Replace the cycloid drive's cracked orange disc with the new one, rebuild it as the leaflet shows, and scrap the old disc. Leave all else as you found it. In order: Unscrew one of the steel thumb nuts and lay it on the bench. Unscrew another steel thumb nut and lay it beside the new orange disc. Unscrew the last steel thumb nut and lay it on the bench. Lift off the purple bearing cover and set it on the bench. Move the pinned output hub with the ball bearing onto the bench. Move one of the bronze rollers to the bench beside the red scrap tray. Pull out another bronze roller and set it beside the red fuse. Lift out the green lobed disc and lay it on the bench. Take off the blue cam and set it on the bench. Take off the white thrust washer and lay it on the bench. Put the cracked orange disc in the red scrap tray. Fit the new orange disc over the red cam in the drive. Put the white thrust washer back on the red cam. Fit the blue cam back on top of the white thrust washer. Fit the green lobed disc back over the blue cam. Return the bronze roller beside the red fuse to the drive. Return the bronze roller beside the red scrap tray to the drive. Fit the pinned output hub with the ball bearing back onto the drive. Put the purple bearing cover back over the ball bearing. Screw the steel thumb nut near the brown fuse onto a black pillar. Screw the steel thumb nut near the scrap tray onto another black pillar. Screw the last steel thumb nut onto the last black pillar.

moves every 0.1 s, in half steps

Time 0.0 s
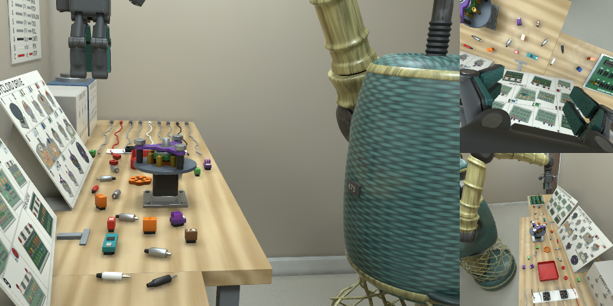C513 R446516440501600500519500402112e536432516

R500500500500500500460
R501496502500500500460
R500490506500502500460
R502490523500506500460
R503494542500510500460
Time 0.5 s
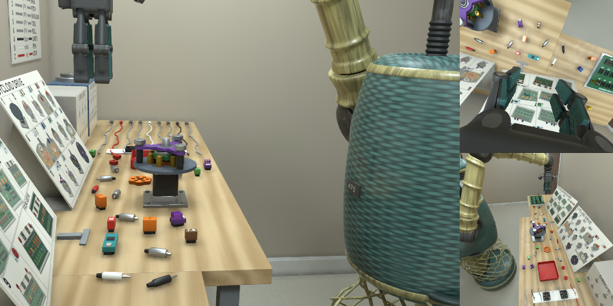C513 R446515444501600500516500401059e537431518

R505498564500516500468
R506500585500522500500
R508498600500526500500
R508498606500528500500
R508500608500528500500
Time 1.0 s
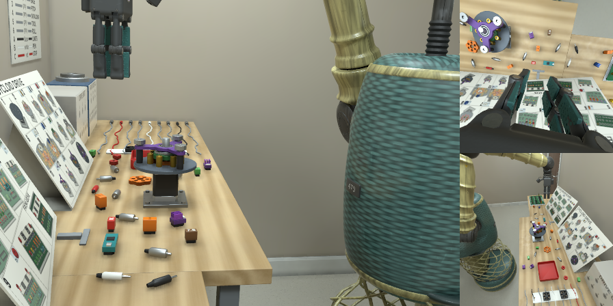C513 R448515466501600499496499400036e545424530

R508504606502526499500
R508512606503526501500
R508526606503528501500
R507544604502528499500
R505564605502528499500e506494534
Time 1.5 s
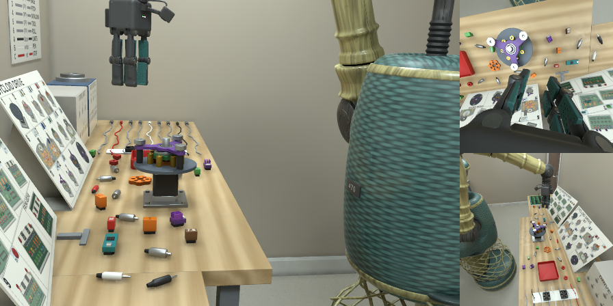C513 R450521495500600499471499404036e554420540

R505574594502524499500e498498529
R505576577500520500500
R505568554501514502500
R503554531503508501500
R500536513
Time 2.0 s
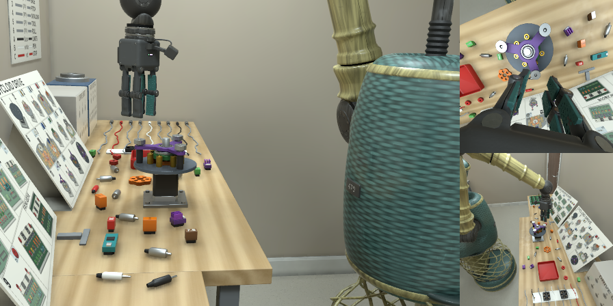C513 R452540514500600500455500411036e551420545

R501520502
R500506500
hold
hold
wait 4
R500502500
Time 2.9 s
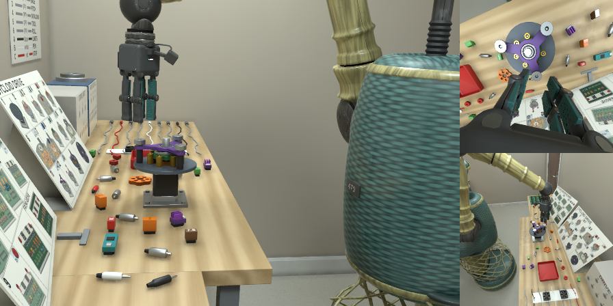C513 R452542514500600500455500411036e550420545

hold
R502506499
R501510497
R501516497
R502520499
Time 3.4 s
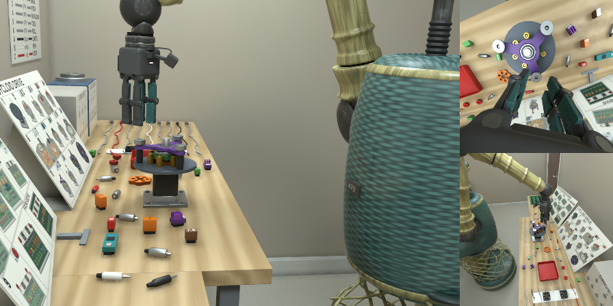C513 R452544513500600500455500411036e549421544

R502524499500498500500
R502524499
R500524500
R500524500
R500522500
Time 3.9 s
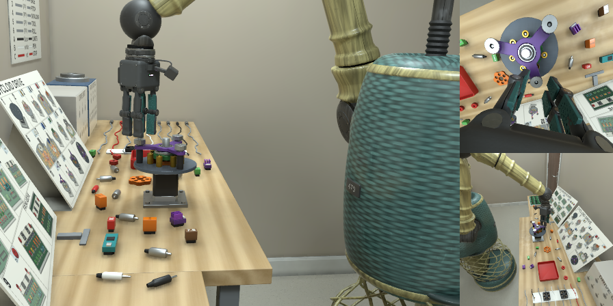C513 R452551513500600500456500410036e545422543

R502520499
R502516499
R502514499
R500508500
R500504500
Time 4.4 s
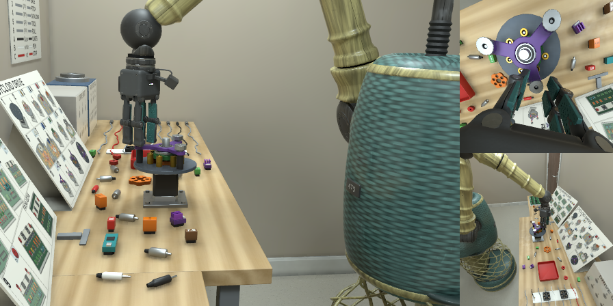C513 R452555513500600500456500410036e543423542

hold
hold
hold
R500500500500500500479
hold
hold
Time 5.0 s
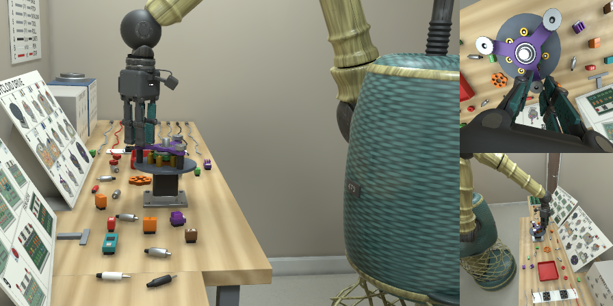C513 R452555514500600500456500410022e543423542

hold
R499498498500474500500
R499498498500428500500
R500498500500394500490
R500498500499384498500e459520618
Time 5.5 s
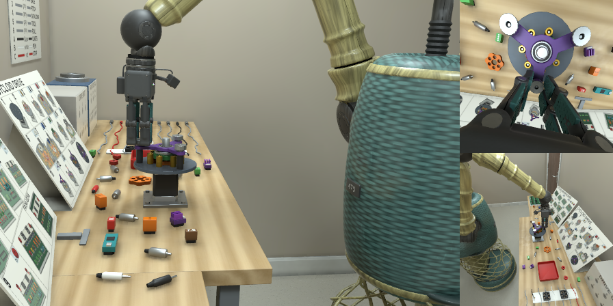C513 R452555513500600501501501400022e539424554

R500498500499384498500
R500498500500384500500
R500498500500384500500e453540607
R500498500500384500500
R500498500499412498500
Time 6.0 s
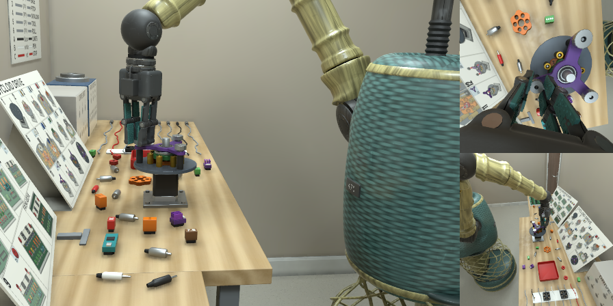C513 R452555513500600501590501456022e528433583

R498498501499458498500
hold
hold
R500500500500500500500
hold
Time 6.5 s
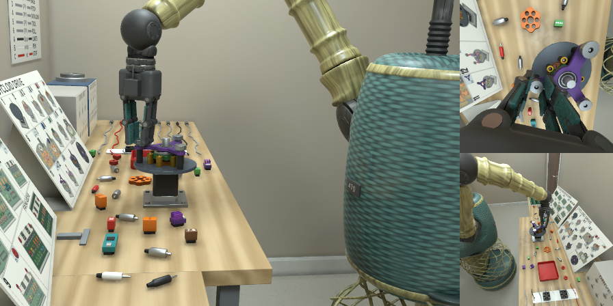C513 R452555513500600500597500474022e525436587

hold
hold
R500500500500500500500
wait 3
R500500500500502500510
R500500500500502500505
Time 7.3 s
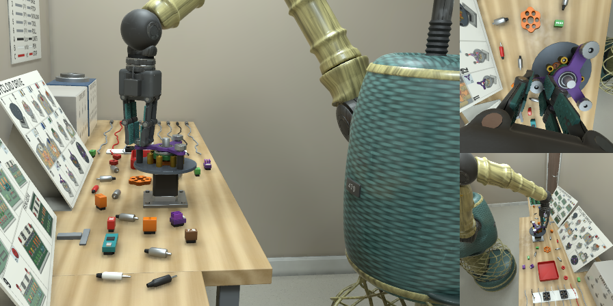C513 R452555513500600500597500474025e525436587

R500498500500502500500
R502498499500502500500
R501498497500502500500
R501500497
R506500498
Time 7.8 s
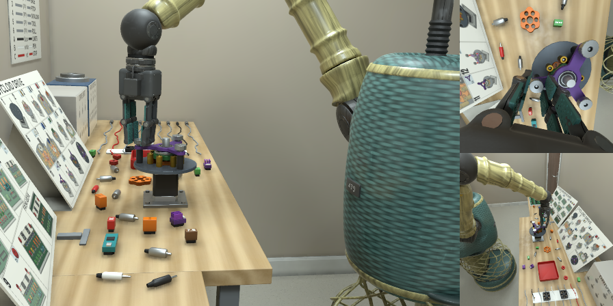C513 R453555513500600500596500473027e526436587

R504500482
R494498455
R489498453
R485500476
R490498514
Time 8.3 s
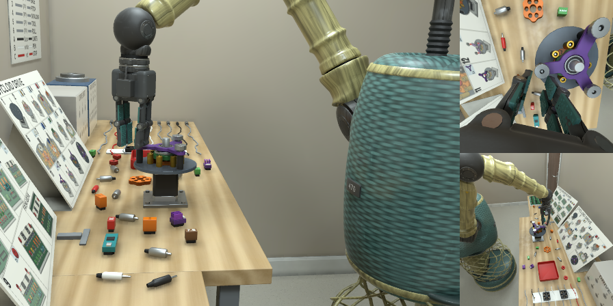C513 R450555506500600501596500473027e523436581

R502500546
R511500564
R511500570e527502560
R515500550
R517502522
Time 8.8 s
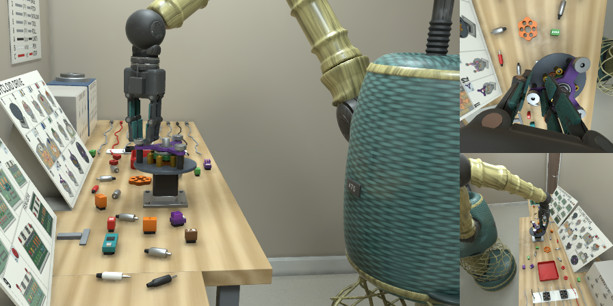C513 R454555520500600499596499473027e528436592

R510502486
R496498455
R491498435
R489498431
R485500448
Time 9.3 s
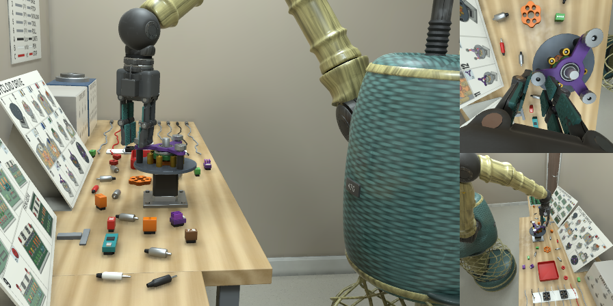C513 R452555510499600501596501472028e525435583

R485500478
R490500514
R504500545
R511500564e522502558
R511500570
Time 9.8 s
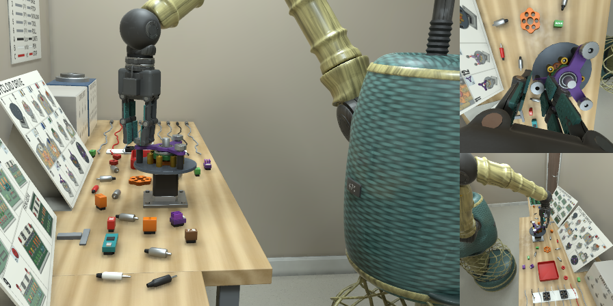C513 R453555516500600500596500473029e525436587

R515500550
R516500520
R509500484
R498498454
R491498435
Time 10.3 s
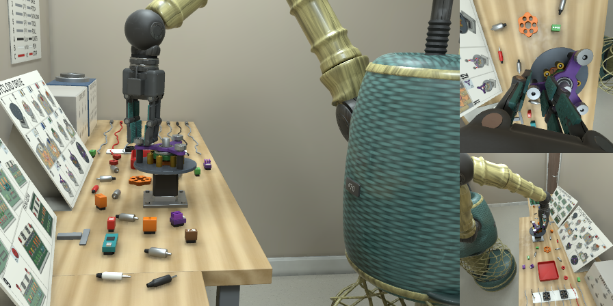C513 R454555516500600500596500472028e528435589

R489498430
R485498450
R485500478
R490500514
R504500545
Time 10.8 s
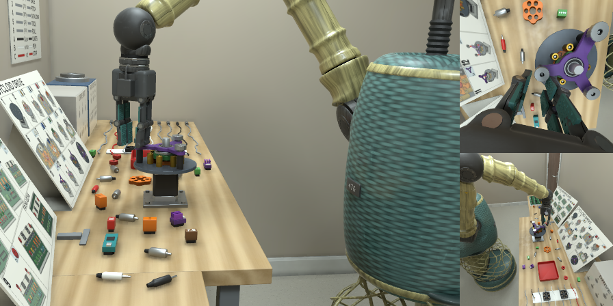C513 R451555509501600501596500473029e523436581

R511500564e524504557
R511500570
R515500550
R516500520
R509500484
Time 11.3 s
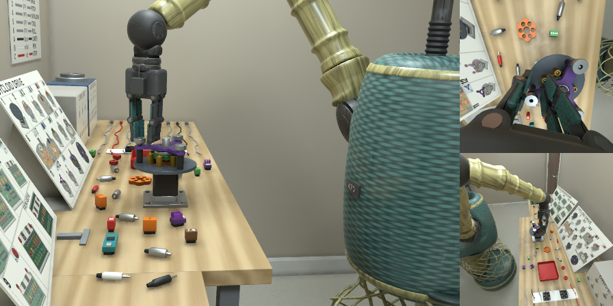C513 R455555520500600500596500473028e529436593

R498498454
R491498435
R489500430
R485500448
R485498478
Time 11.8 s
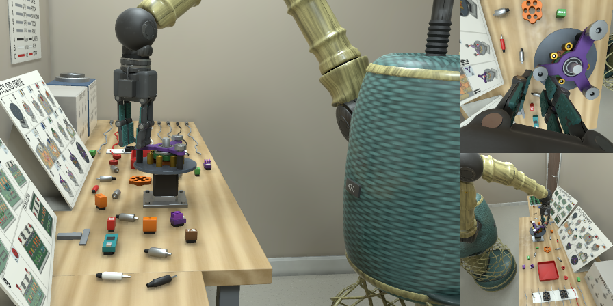C513 R451555507500600501596500473027e524435581

R490498514
R504500545e511504545
R507500547
R500500528
hold
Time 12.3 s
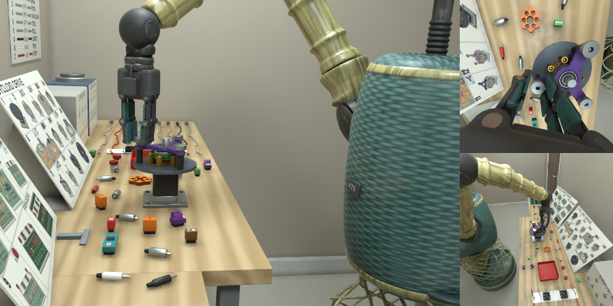C513 R452555513501600500596499473028e525436587

hold
R502500527
R510500550
R515500541
R514500510
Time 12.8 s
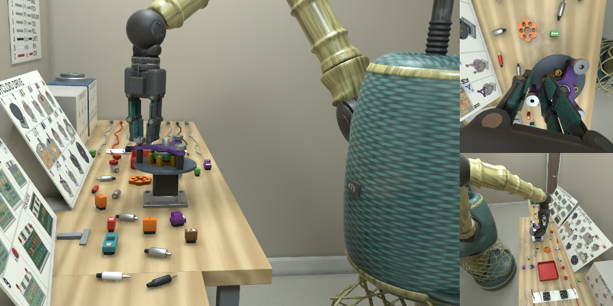C513 R455555520501600499596499473027e528436593

R506500470
R494498449
R490498463
R493500488
hold
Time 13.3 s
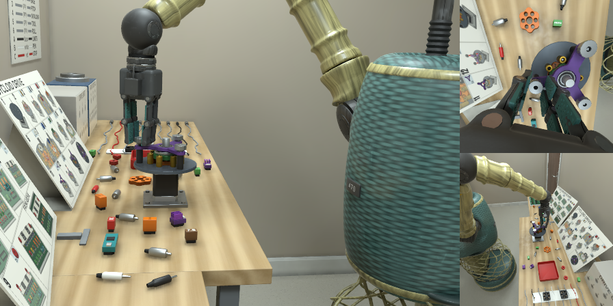C513 R453555513500600501596500473027e526435586

R498500501
hold
hold
R500500500500500500493
hold
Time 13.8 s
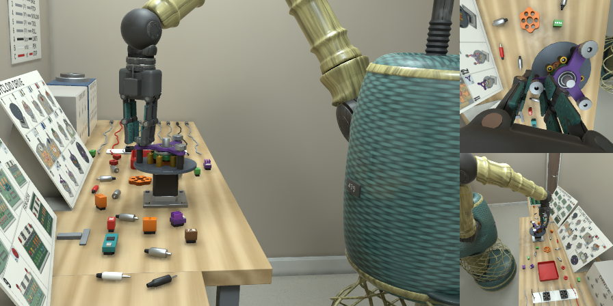C513 R453555513500600500596500473025e526435587

hold
hold
R500498500500492500500
R499498498500452500497
R499500498500408500500e463548567
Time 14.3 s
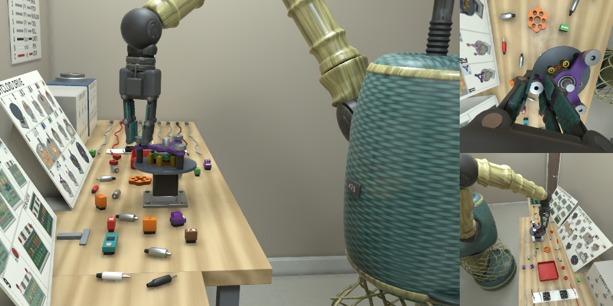C513 R453555513500600500600500497022e524437590

R500500500500388500500
R500500500500384500500
R499500498500384500500e460562564
R500500500502392499500
R500496500500432500500
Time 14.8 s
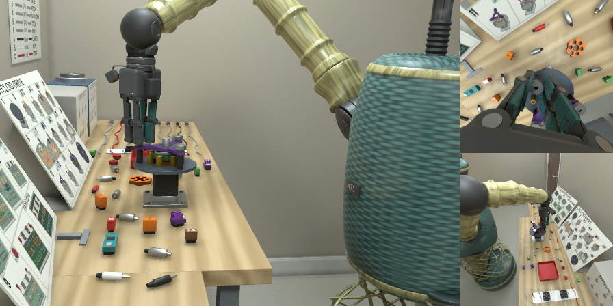C513 R453555513500600500555500584022e514453607

R499492498
R499492498
hold
R500500500500500500500
hold
R500498500
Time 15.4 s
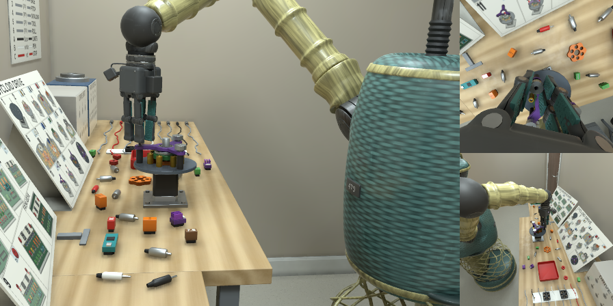C513 R452554513500600500551500586022e514454609

R500490500
R500480500500502500500
R496468506500508500500e510494505
R486460514500518500500e513492506
R469472531500538500500e515490505
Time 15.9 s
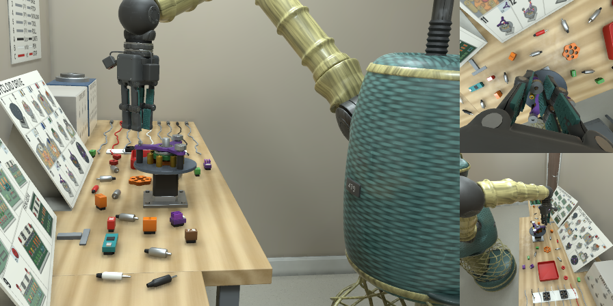C513 R450546516500600500560500580022e516453610

R454496547500556500500e511490500
R443520558500570500500e505494496
R439540559500574500500e496498491
R450562549500562500500e486506486
R465580537501546502500e475512486
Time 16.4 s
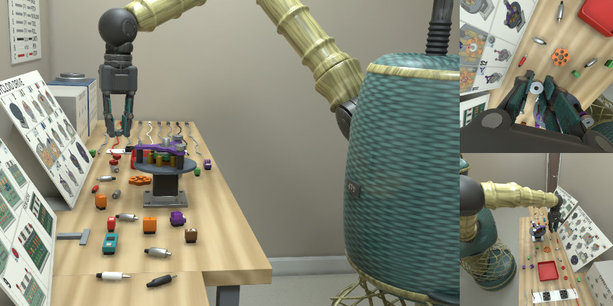C513 R436557530501600500595499532022e516452608

R478596521501526502500
R490604508501510502500
R498600501
R501588497
R502568499e471524490
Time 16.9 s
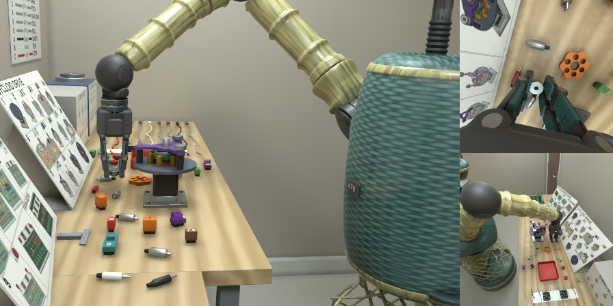C513 R434582532500600500597500524022e506458604

R502548499
R502526499
R501512497
R501506497
R500506500
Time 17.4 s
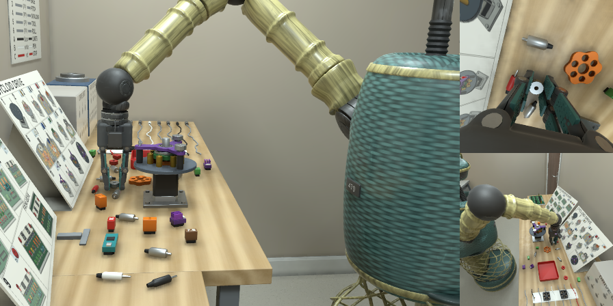C513 R434588532500600500597500525022e503461603

R500506500
R502506499
R502504499
hold
hold
R500500500500500500514
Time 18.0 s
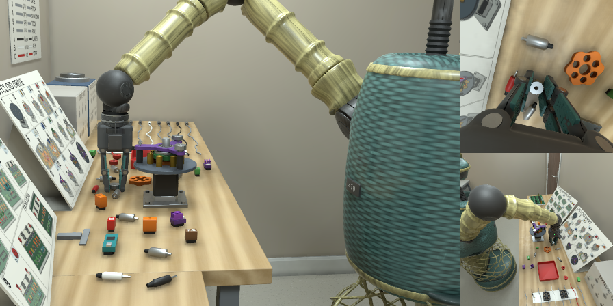C513 R434589532500600500597500525022e502461602

hold
hold
hold
R500496500
R500492500
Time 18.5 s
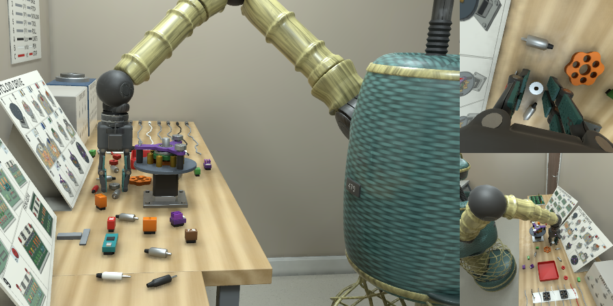C513 R434589532500600500597500525036e503461603

R502476499
R501454497
R501430497
R502410499e535478519
R504398500500504500500e541472519
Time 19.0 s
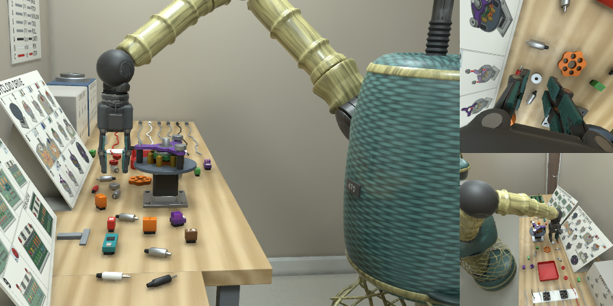C513 R434575532499600500597501525036e509456606

R513394500499514498500e548464510
R531394497501532497500e559450499
R554398495502554499500e577436488
R571414495500572500500
R579436494500582500500
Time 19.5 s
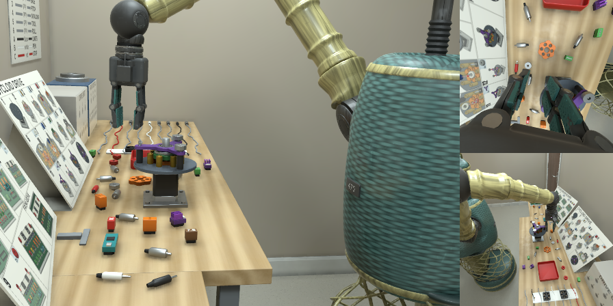C513 R442550532500600500600500495036e528442605

R581460493499586498500
R581482493499586498500
R577498495499582498500
R567508496499570498500e565458452
R559514497499562498500e540482487
